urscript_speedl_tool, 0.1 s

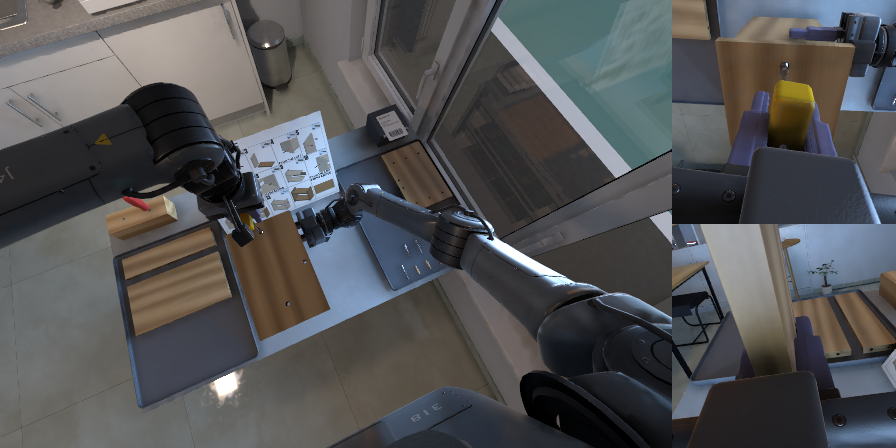R -159 752 212, -92 -2 -40, -40 0 92, 20. L -175 537 202, 0 100 1, 96 0 27, 26. Base. Camera 959, 0 94 33, 100 0 0

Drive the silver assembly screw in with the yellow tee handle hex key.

speedl(in_tool([0.000, 0.000, 0.000, 0.00, 0.00, 0.00]), a=5) # right
rq_move(254) # right
speedl(in_tool([-0.002, -0.001, -0.009, 0.00, 0.00, 0.00]), a=5) # left
rq_move(255) # left
set_base([0.000, 0.000, 0.00])
